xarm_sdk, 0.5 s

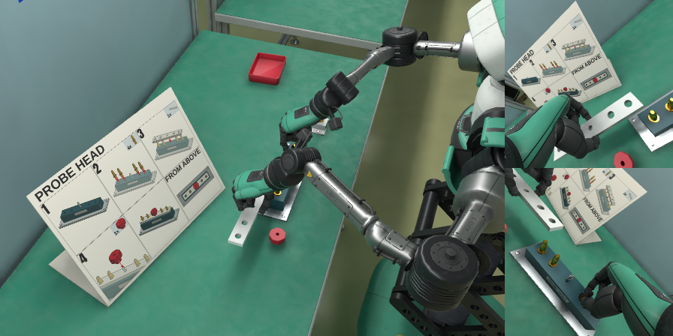R 504 98 68, 0 0 -100, 94 34 0, 0, tips 15 37 124, 16 58 125, 6 44 66, -9 40 58, -21 40 53. L 513 350 109, 0 0 -100, -100 -7 0, 17, tips 15 -24 124, 16 -67 125, 7 -45 63, -10 -43 56, -22 -42 51. Base. Camera 203 1074 1036, 28 -64 -71, -92 -40 0
right.set_servo_cartesian([504.4, 98.5, 68.2, 179.9, 0.1, 110.1])
right.set_gripper_position(0)
right.move_thumb(15.0, 37.1, 124.2)
right.move_index(15.8, 58.3, 125.2)
right.move_middle(6.5, 44.2, 66.4)
right.move_ring(-9.4, 40.3, 58.3)
right.move_little(-21.2, 40.1, 52.9)
left.set_servo_cartesian([513.4, 350.2, 109.3, -179.8, 0.2, -86.2])
left.set_gripper_position(150)
left.move_thumb(15.5, -24.1, 124.2)
left.move_index(16.2, -67.2, 125.1)
left.move_middle(6.7, -44.9, 63.1)
left.move_ring(-10.4, -42.6, 55.7)
left.move_little(-22.0, -42.0, 51.0)
base.move(0.0, 0.0, 0.0)

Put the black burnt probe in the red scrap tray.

right.set_servo_cartesian([504.8, 98.6, 76.6, 179.9, 0.1, 110.1])
right.move_thumb(16.9, 54.8, 117.6)
right.move_index(18.7, 42.5, 118.4)
right.move_middle(6.5, 44.2, 63.4)
right.move_ring(-10.4, 41.8, 56.4)
right.move_little(-21.2, 41.0, 50.9)
left.set_servo_cartesian([513.5, 350.0, 109.6, -179.8, 0.3, -86.2])
left.set_gripper_position(17)
left.move_thumb(19.5, -45.1, 118.2)
left.move_index(17.9, -47.5, 119.0)
left.move_ring(-10.6, -42.8, 55.3)
left.move_little(-21.6, -42.0, 51.2)
base.move(0.2, 0.1, 0.0)
